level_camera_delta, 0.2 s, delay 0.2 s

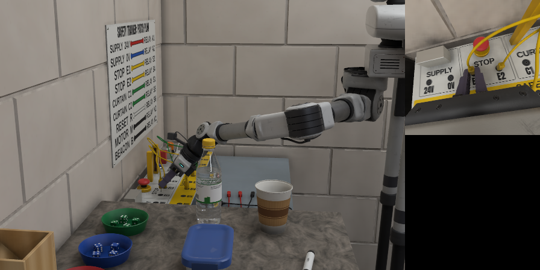R -129 558 1554, -66 75 9, 14 1 99, 12. Base. Camera 641, 0 25 97, 100 0 0

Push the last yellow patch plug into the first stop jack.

R499506500500500500488 B500500500
